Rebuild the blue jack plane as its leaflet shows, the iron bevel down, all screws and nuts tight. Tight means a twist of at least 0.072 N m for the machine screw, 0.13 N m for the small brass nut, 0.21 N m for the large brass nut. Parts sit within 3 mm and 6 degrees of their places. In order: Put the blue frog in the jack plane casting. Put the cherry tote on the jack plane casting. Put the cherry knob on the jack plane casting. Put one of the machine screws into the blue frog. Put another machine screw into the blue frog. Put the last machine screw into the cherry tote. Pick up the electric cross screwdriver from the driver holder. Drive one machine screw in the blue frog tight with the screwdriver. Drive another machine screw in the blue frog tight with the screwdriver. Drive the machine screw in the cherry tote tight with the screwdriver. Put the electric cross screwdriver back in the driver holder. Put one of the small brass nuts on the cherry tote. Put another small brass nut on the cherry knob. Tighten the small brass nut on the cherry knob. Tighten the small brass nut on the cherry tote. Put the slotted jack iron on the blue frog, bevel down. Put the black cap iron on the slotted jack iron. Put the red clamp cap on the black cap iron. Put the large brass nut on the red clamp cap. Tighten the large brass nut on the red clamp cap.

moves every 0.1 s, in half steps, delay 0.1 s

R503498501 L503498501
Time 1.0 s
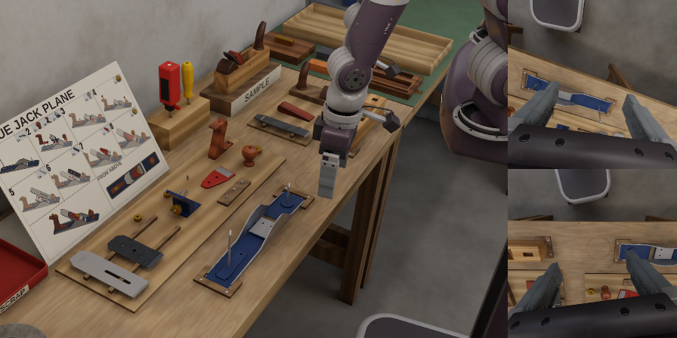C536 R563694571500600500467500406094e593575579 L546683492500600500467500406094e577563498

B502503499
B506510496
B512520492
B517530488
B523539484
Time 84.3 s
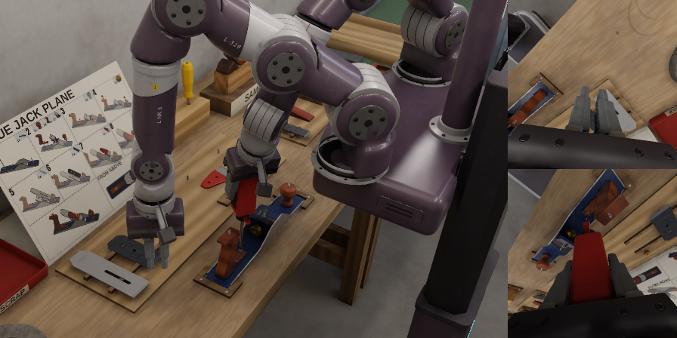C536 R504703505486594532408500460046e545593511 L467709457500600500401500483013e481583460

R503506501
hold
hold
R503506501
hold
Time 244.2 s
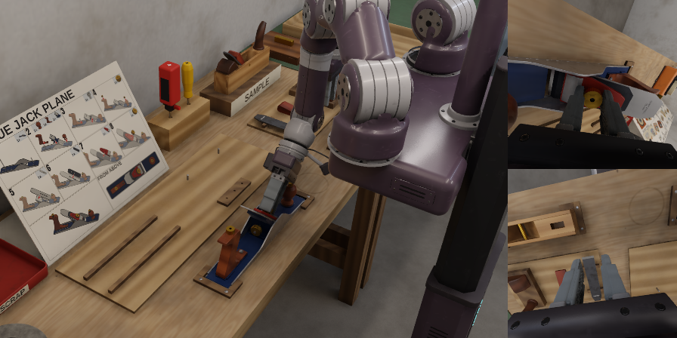C536 R556708611500600500450500414028e561582605 L518733526464571439466429438026e542624549

L501498497462576434500
L501498497462576434500
L501498497463576436500
L501498497463576436500
L501498497462576437500
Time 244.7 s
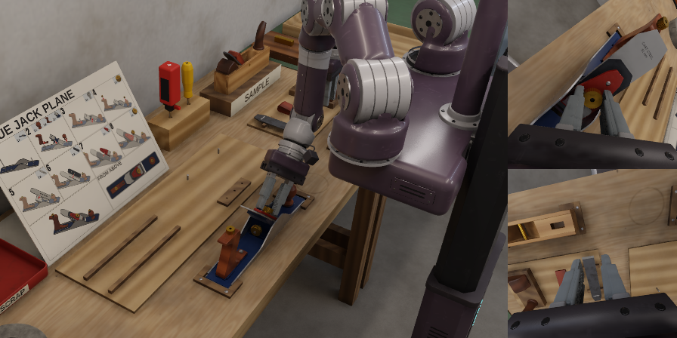C536 R556708611500600500450500414028e561582605 L518733526465571439408461508026e541623551

L501498497462576437500
L501498497463576436500
L502498499462576434500
L502498499462576434500
L502498499463576436500
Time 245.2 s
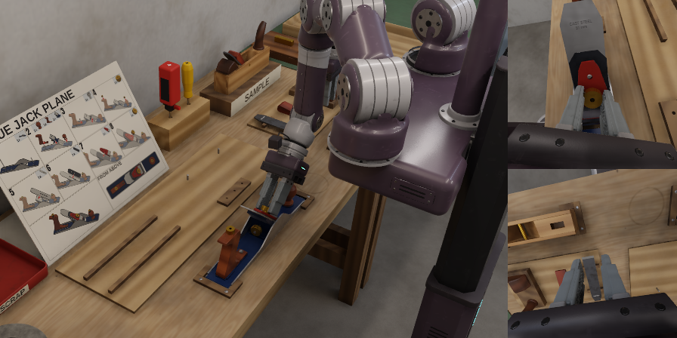C536 R556708611500600500450500414028e561582605 L518733526465571439429523567026e541623553

L501498497463576436500
L501498497463576436500
L501498497462576434500
L501498497462576434500
L502498499463576436500
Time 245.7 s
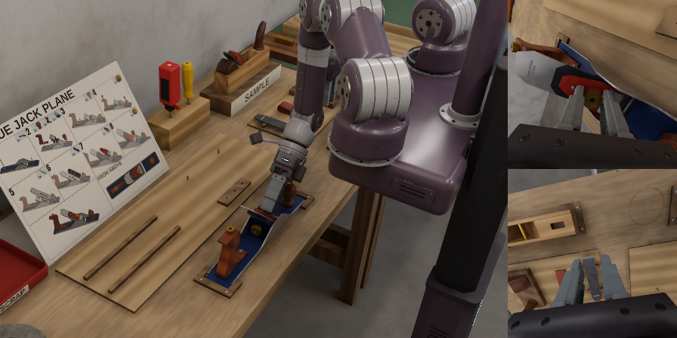C536 R556708611500600500450500414028e561582605 L518733526465571439524570567026e540623555

L502498499463576436500
L502498499462576434500
L501498497462576434500
L501498497463574436500
L501498497465570439500
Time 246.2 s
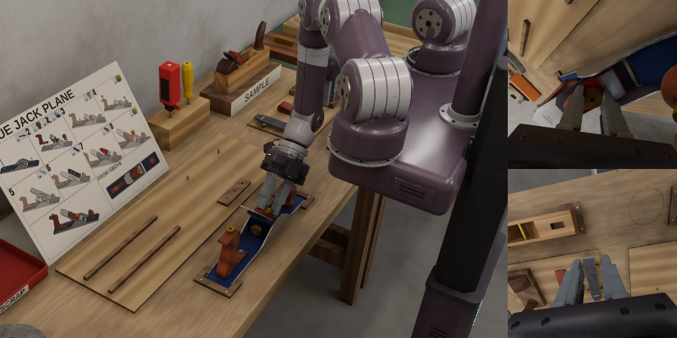C536 R556708611500600500450500414028e561582605 L518733526464571439589545501026e540623556

L501498497478544462500
hold
L501498497499502498500
hold
hold
L501498497500500500507
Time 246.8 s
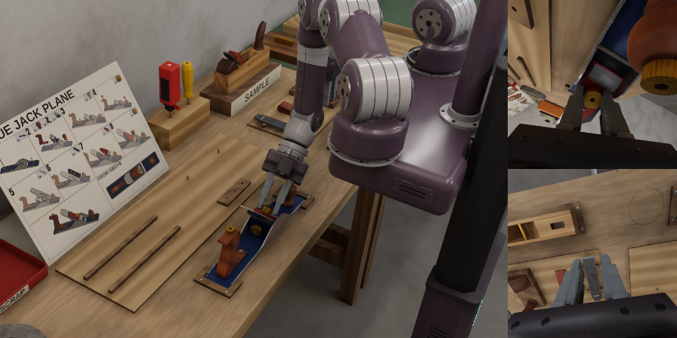C536 R556708611500600500450500414028e561582605 L518733526465571439593522472026e540623557

hold
hold
hold
L501498497503494505500
L501498497516468528500
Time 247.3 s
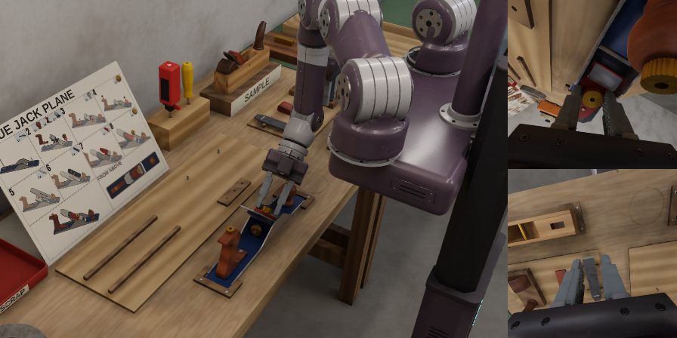C536 R556708611500600500450500414028e561582605 L518733526465571439593523472033e540623557

L502500499530440552500
L502500499537428564500
L501498497538424566500
L501498497538424566500
L501498497538424566500
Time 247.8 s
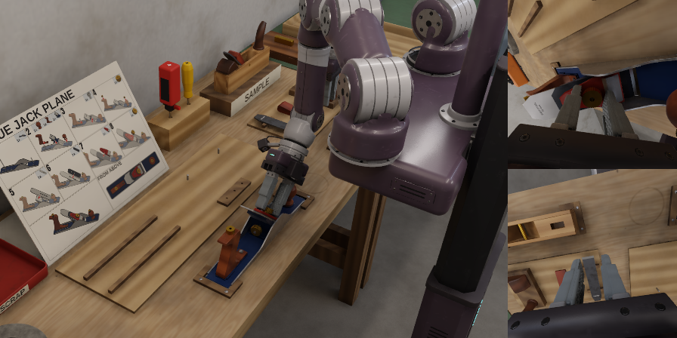C536 R556708611500600500450500414028e561582605 L518733526465571439567565536033e540623556

L501498497538426566500
L501500497538426566500
L502500499538424566500
L502498499538424566500
L500498496537424564500
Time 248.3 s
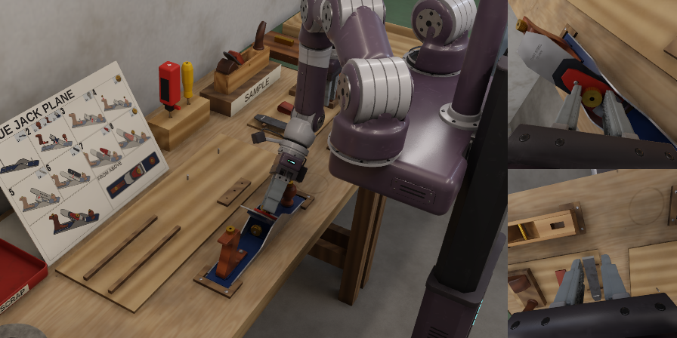C536 R556708611500600500450500414028e561582605 L518733527464571439481559579033e541623554

L499498498538426563500
L499498498538426566500
L501500497538424566500
L502498496538424566500
L501498497538424566500
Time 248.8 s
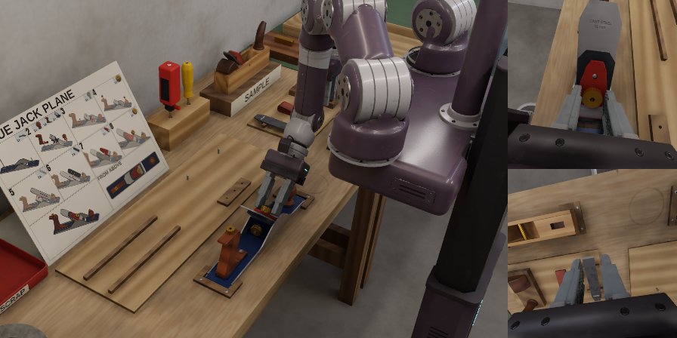C536 R556708611500600500450500414028e561582605 L518733526464571439413498549033e541624552

L501500497538424566500
L501500497538424563500
L501498497538426563500
L501498497538424566500
L501500497538424566500
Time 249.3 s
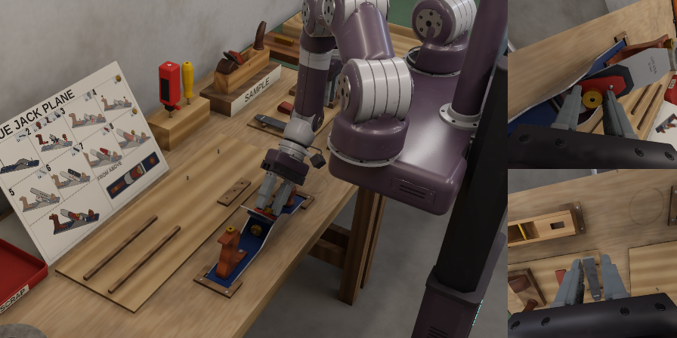C536 R556708611500600500450500414028e561582605 L518733526464571439425439473033e542624550

L501500497538426566500
L501498497538426566500
L501498497538424563500e500500496
L501500497538424563500
L499498498538424566500
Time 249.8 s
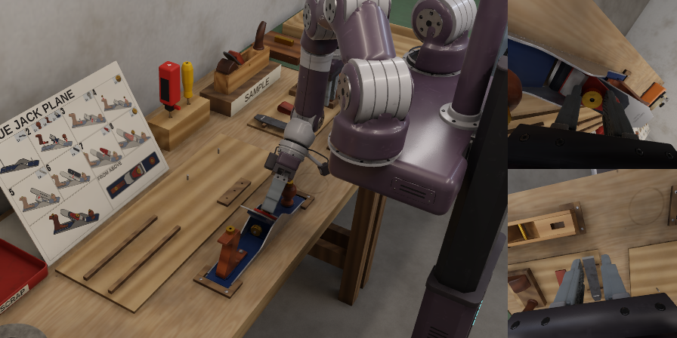C536 R556708611500600500450500414028e561582605 L518733526465571439508437423033e542624548

L499498498538424566500
L501500497535430561500
L501500497522458538500
L502498499508486514500
hold
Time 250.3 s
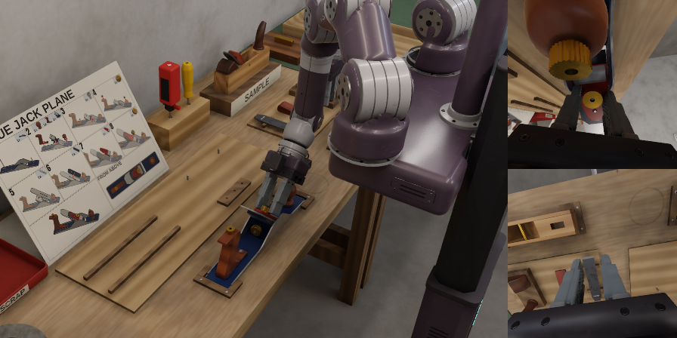C536 R556708611500600500450500414028e561582605 L518733526464571439571478433033e542625546

hold
L500500496500500500483
hold
L501498497
hold
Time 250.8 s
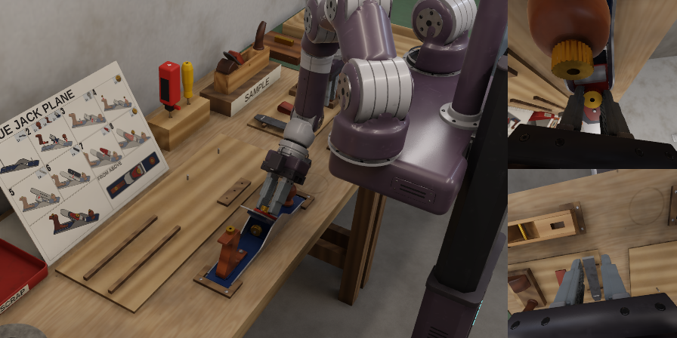C536 R556708611500600500450500414028e561582605 L518733526465570439571478433026e542625546

L501498497497506495500
L501498497484532472500
L501498497471560450500
L501498497464572437500
L501498497463574436500
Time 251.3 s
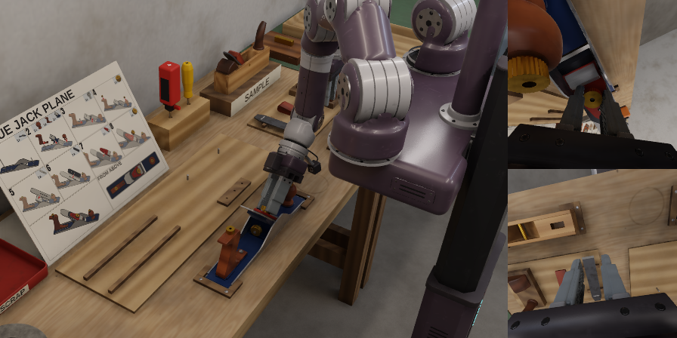C536 R556708611500600500450500414028e561582605 L518733526464571439540452422026e542625547

L501498497463574436500
L501498497463574436500
L501498497463574436500
L501498497463574436500
L501498497463574436500
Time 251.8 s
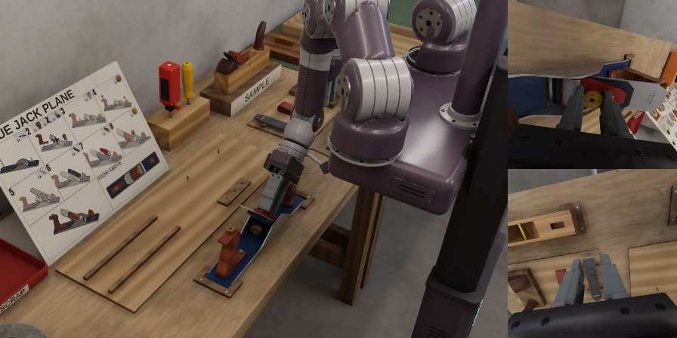C536 R556708611500600500450500414028e561582605 L518733526464571439451430448026e542624549

L502498499462576434500
L502498499462576434500
L502498499463574436500
L502498499463574436500
L502498499463574436500
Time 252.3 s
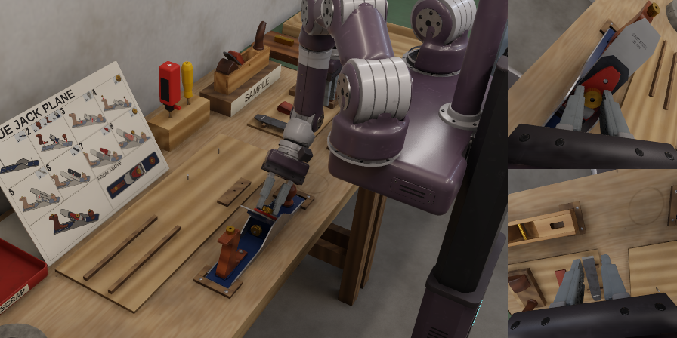C536 R556708611500600500450500414028e561582605 L518733526465571439406472522026e541623551

L502498499463576436500
L502498499463576436500
L502498499462576434500
L501498497461578435500
L501500497462578434500
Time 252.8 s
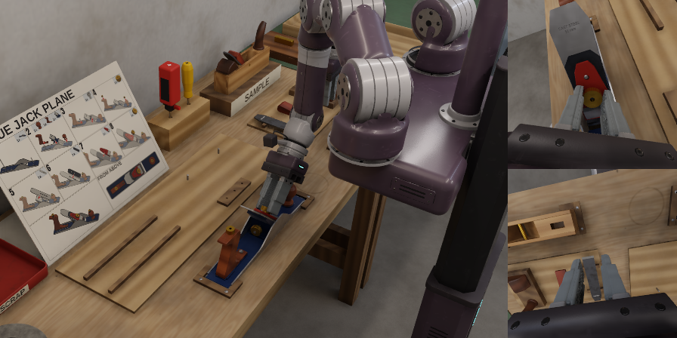C536 R556708611500600500450500414028e561582605 L518733526465571439447539575028e541623553

L501498497462576434500
L501500497462576434500
L501500497462576434500
L501500497462576434500
L499500498463574436500
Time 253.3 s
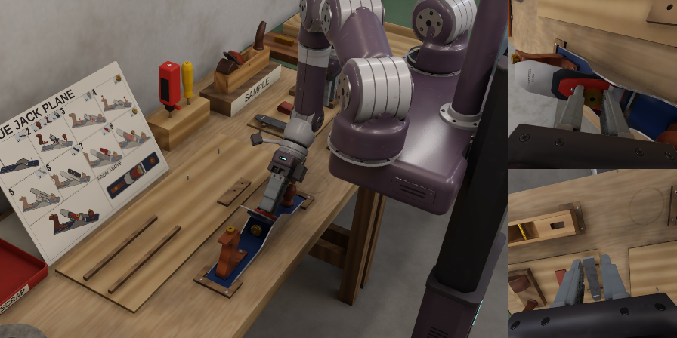C536 R556708611500600500450500414028e561582605 L518733526464571439528571565027e541623555

L499500498462576434500
L501500497465574435500
L501498497471558450500
L501498497480540465500
L501498497486528476500
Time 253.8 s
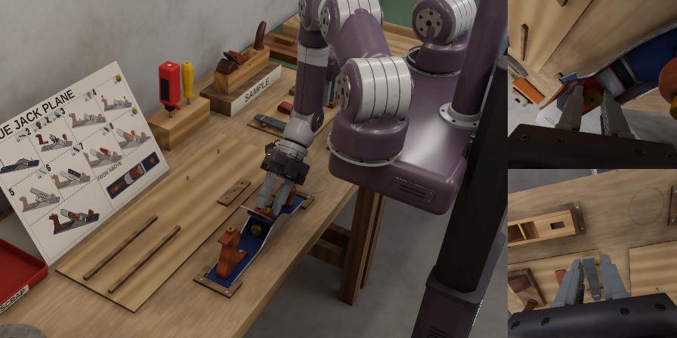C536 R556709611500600500450500414028e561582605 L518733526465571439589545500028e540623556

L501498497490520483500
L501498497493514488500
L501500497495510491500
L501500497495510491500
L501500497495510491500
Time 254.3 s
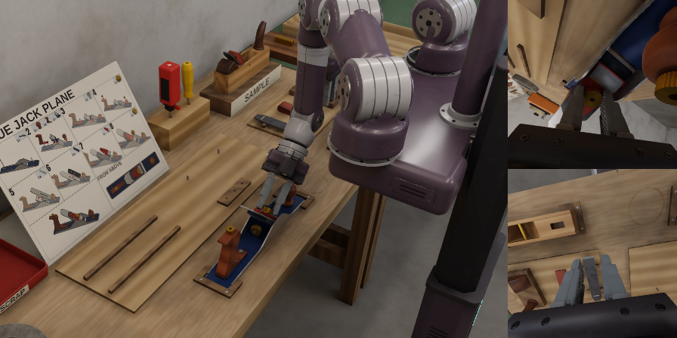C536 R556708611500600500450500414028e561582605 L518733526465571439593532483026e540623557

L501500497495510491500
L501498497495510491500
hold
hold
L501498497499504498514
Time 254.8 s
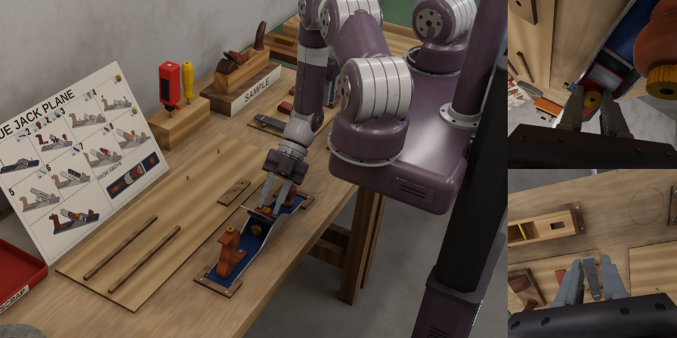C536 R556708611500600500450500414028e561582605 L518733526465571439594526476026e540623557

L501498497499504498507
hold
hold
L502498499
L507490508
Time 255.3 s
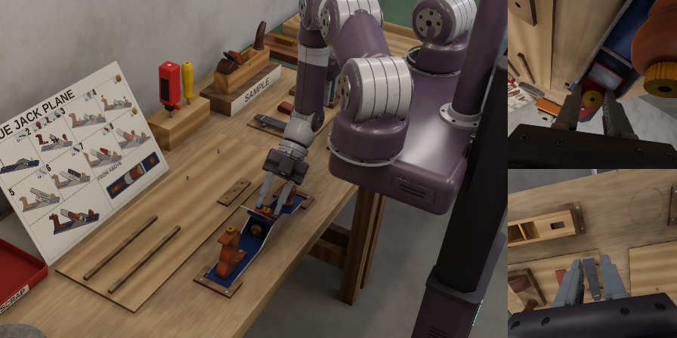C536 R556708611500600500450500414028e561582605 L518733526464570439593525474033e540623557

L513476518
L520460530
L526448542
L531438551
L531434551
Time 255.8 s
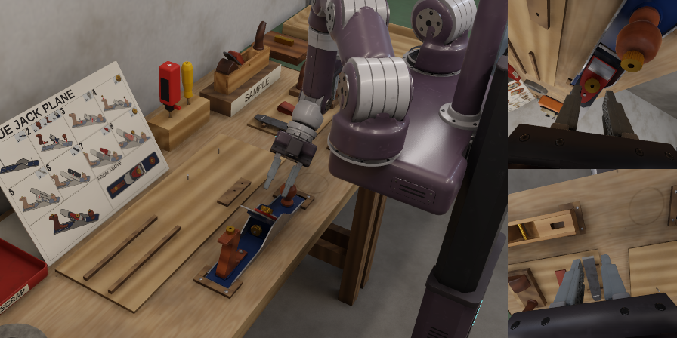C536 R556708611500600500450500414028e561582605 L523723535464571439593525474033e545616557

L524448539
L516466523
L510476517
L511476519
L509482511
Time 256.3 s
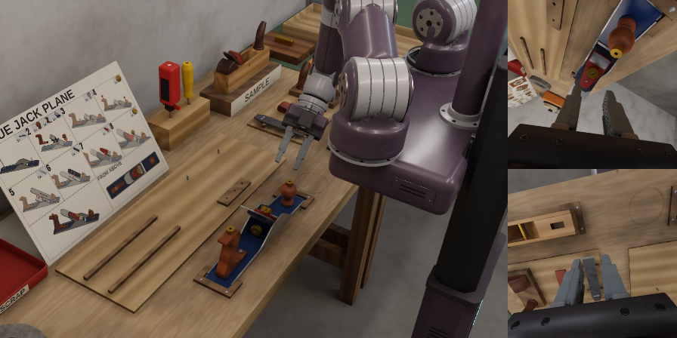C536 R556708611500600500450500414028e561582605 L528712544464571439593525474033e551607557

L505492502
Le498496508
hold
hold
hold
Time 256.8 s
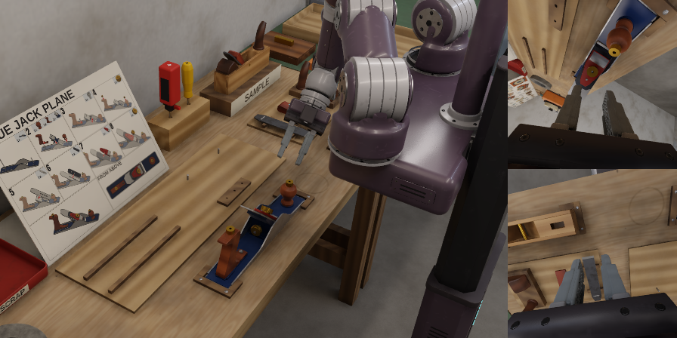C536 R556708611500600500450500414028e561582605 L529711545464571439593525474033e552605557

hold
hold
hold
hold
hold
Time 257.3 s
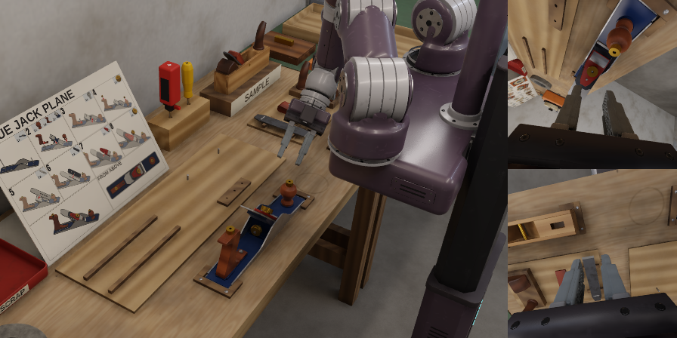C536 R556708611500600500450500414028e561582605 L529711545464571439593525474033e552605558

hold
hold
hold
hold
hold
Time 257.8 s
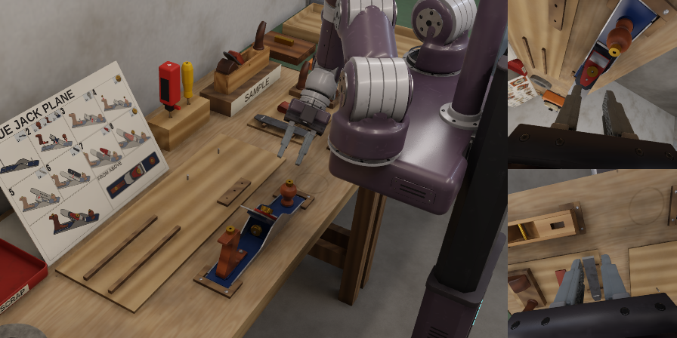C536 R556708611500600500450500414028e561582605 L529711545464571439593525474033e552605558

done
